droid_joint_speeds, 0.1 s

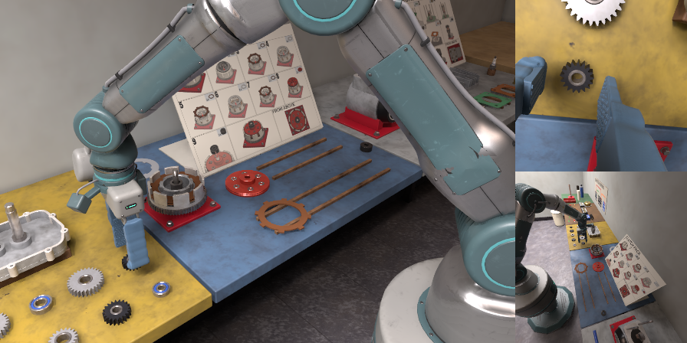R joints -30 35 95 -5 46 134, 558 284 38, 9 -2 -100, 98 -20 9, 54. Torso joints 45. Base. Camera -58 589 584, 59 -62 -52, -72 -69 1

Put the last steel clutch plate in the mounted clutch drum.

[0.00, 0.04, 0.10, -0.01, -0.14, 0.02, 0.40, 0.000, 0.000, 0.000, 0.00]
